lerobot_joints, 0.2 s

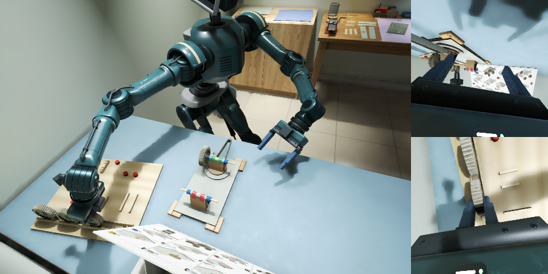R joints 75 91 -77 47 71 -94 -78, 210 -801 82, -29 -19 -94, -56 83 0, 18. L joints 78 -15 -79 38 117 -62 -66, 497 -251 83, -20 -76 -62, 97 -26 0, 100. Torso joints 326. Base. Camera 744 -764 712, -54 48 -69, 71 69 -9
{"right_j1.pos": 75.4, "right_j2.pos": 90.8, "right_j3.pos": -76.8, "right_j4.pos": 47.2, "right_j5.pos": 71.3, "right_j6.pos": -93.6, "right_j7.pos": -78.0, "right_grip.pos": 16, "left_j1.pos": 77.7, "left_j2.pos": -14.8, "left_j3.pos": -78.5, "left_j4.pos": 38.1, "left_j5.pos": 116.7, "left_j6.pos": -61.7, "left_j7.pos": -65.7, "left_grip.pos": 91, "t1.pos": 325.5, "forward.pos": 0.0, "left.pos": 0.0, "turn_left.pos": 0.0}

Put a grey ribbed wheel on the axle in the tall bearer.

{"right_j1.pos": 77.8, "right_j2.pos": 91.1, "right_j3.pos": -73.5, "right_j4.pos": 48.4, "right_j5.pos": 68.4, "right_j6.pos": -98.4, "right_j7.pos": -76.3, "right_grip.pos": 9, "left_j1.pos": 77.7, "left_j2.pos": -14.8, "left_j3.pos": -78.5, "left_j4.pos": 38.0, "left_j5.pos": 116.7, "left_j6.pos": -61.7, "left_j7.pos": -65.7, "left_grip.pos": 91, "t1.pos": 325.5, "forward.pos": 0.0, "left.pos": 0.0, "turn_left.pos": 0.0}
